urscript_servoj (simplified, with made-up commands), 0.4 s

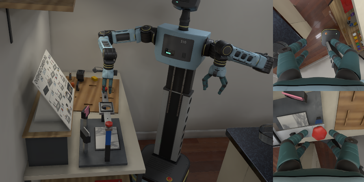R joints 66 63 -70 107 -101 91 14, 457 -286 256, 1 0 -100, -88 -47 -1, 52, tips 19 -34 131, 19 34 131, -19 34 131, -19 -34 131. L joints 82 79 -62 127 -79 107 -41, 361 300 400, 0 0 -100, 0 -100 0, 60, tips 19 38 131, 19 -38 131, -19 -37 131, -19 38 131. Torso joints 835. Base. Camera 1647 449 978, -81 -37 -46, -45 89 9
right: servoj([1.1581, 1.1049, -1.2229, 1.8741, -1.7591, 1.5956, 0.2438])
right: rq_move(136)
right: set_thumb([0.019, -0.034, 0.131])
right: set_index([0.019, 0.034, 0.131])
right: set_middle([-0.019, 0.034, 0.131])
right: set_ring([-0.019, -0.034, 0.131])
left: servoj([1.4294, 1.3794, -1.0741, 2.2115, -1.3726, 1.8696, -0.7156])
left: rq_move(118)
left: set_thumb([0.019, 0.038, 0.131])
left: set_index([0.019, -0.038, 0.131])
left: set_middle([-0.019, -0.037, 0.131])
left: set_ring([-0.019, 0.038, 0.131])
set_torso([0.835])
set_base([0.000, 0.000, 0.0000])

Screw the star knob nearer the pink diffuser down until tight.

right: servoj([1.1557, 1.1649, -1.2315, 1.9070, -1.7394, 1.5733, -0.6311])
right: set_thumb([0.019, -0.035, 0.131])
left: rq_move(117)
left: set_thumb([0.019, 0.039, 0.131])
left: set_index([0.019, -0.037, 0.131])
left: set_middle([-0.019, -0.038, 0.131])
set_base([0.000, 0.000, 0.0002])
